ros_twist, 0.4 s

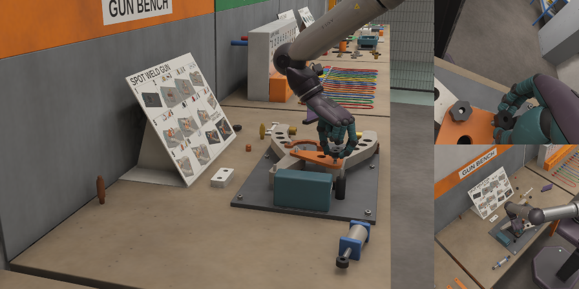R 389 254 101, -2 1 -100, -97 25 2, 22, tips 15 27 124, 23 64 125, 6 64 125, -10 43 56, -22 42 51. Base. Camera 293 1368 487, 31 -90 -32, -95 -32 -1

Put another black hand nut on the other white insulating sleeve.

twist: {linear: {x: -0.003, y: -0.003, z: 0.000}, angular: {x: 0.01, y: -0.01, z: 0.00}}
gripper: {position: 0.007}
thumb: {thumb_x: 0.000, thumb_y: 0.000, thumb_z: 0.000}
index: {index_x: 0.000, index_y: 0.000, index_z: 0.000}
middle: {middle_x: 0.000, middle_y: 0.000, middle_z: 0.000}
ring: {ring_x: 0.000, ring_y: 0.000, ring_z: 0.000}
little: {little_x: 0.000, little_y: 0.000, little_z: 0.000}
cmd_vel: {linear: {x: 0.000, y: 0.000}, angular: {z: 0.000}}
